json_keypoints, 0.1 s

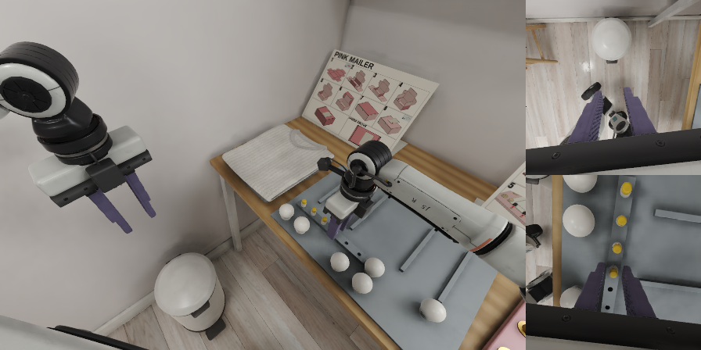R 500 -102 37, 0 0 -100, 79 -61 0, 30. L 319 303 224, 0 0 -100, 86 -51 0, 36. Base. Camera 148 19 585, 67 16 -73, 23 -97 0
{"right": {"points": [500.1, -102.5, 157.1, 480.2, -86.7, 37.1, 520.0, -117.6, 37.0]}, "left": {"points": [319.4, 302.6, 343.8, 343.3, 288.6, 223.8, 295.4, 316.6, 223.8]}, "base": [0.0, 0.0, 0.000]}

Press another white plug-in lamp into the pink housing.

{"right": {"points": [501.0, -102.4, 156.8, 493.1, -95.7, 36.9, 509.2, -108.2, 36.8]}}
